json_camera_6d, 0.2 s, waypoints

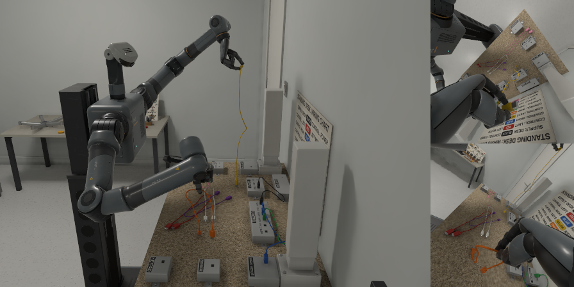R -53 162 1219, 2 93 36, 30 -35 89, 0, tips 16 41 123, 24 49 125, 6 45 64, -14 43 56. L 116 -375 1641, 83 56 -1, 56 -83 1, 3, tips 18 -32 124, 25 -59 125, 6 -45 63, -14 -43 56. Base. Camera 808, 0 -94 -34
{"right": {"position": [-0.053, 0.162, 1.219], "rotation": [-0.955, -0.091, 0.283, 0.297, -0.354, 0.887], "gripper": 0.000, "thumb": [0.016, 0.041, 0.123], "index": [0.024, 0.049, 0.125], "middle": [0.006, 0.045, 0.064], "ring": [-0.014, 0.043, 0.056]}, "left": {"position": [0.116, -0.375, 1.641], "rotation": [0.003, 0.016, 1.000, 0.562, -0.827, 0.012], "gripper": 0.003, "thumb": [0.018, -0.032, 0.124], "index": [0.025, -0.059, 0.125], "middle": [0.006, -0.045, 0.063], "ring": [-0.014, -0.043, 0.056]}, "base": [0.000, 0.000, 0.000]}

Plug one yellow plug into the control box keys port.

{"right": {"position": [-0.053, 0.161, 1.218], "rotation": [-0.953, -0.092, 0.289, 0.302, -0.358, 0.883], "gripper": 0.000, "thumb": [0.018, 0.057, 0.117], "index": [0.022, 0.034, 0.117], "middle": [0.006, 0.045, 0.064], "ring": [-0.013, 0.043, 0.056]}, "left": {"position": [0.116, -0.375, 1.641], "rotation": [0.003, 0.016, 1.000, 0.562, -0.827, 0.012], "gripper": 0.000, "thumb": [0.020, -0.041, 0.122], "index": [0.024, -0.049, 0.121], "middle": [0.006, -0.045, 0.063], "ring": [-0.013, -0.042, 0.057]}, "base": [0.000, 0.000, -0.001]}
